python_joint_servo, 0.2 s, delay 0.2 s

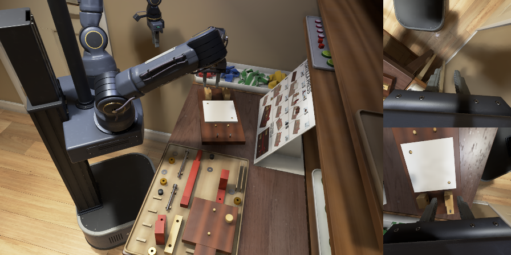R joints 10 55 45 90 -59 70 -11, 497 -63 893, 1 0 -100, -93 38 -1, 44. L joints 0 11 -12 119 -23 49 3, 360 300 936, 0 -1 -100, 0 100 -1, 30. Torso joints 504. Base. Camera 2 -945 1601, 30 65 -70, 92 -39 3
right.servo_j([0.168, 0.962, 0.784, 1.576, -1.033, 1.226, -0.187])
right.gripper.move(0.044)
left.servo_j([0.000, 0.193, -0.209, 2.074, -0.400, 0.847, 0.057])
left.gripper.move(0.030)
torso.move(0.504)
base.move(0.000, 0.000, 0.000)

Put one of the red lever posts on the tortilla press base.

right.servo_j([0.476, 0.729, 0.833, 1.802, -0.967, 1.153, -0.309])
right.gripper.move(0.041)
left.servo_j([0.000, 0.194, -0.210, 2.074, -0.401, 0.846, 0.058])
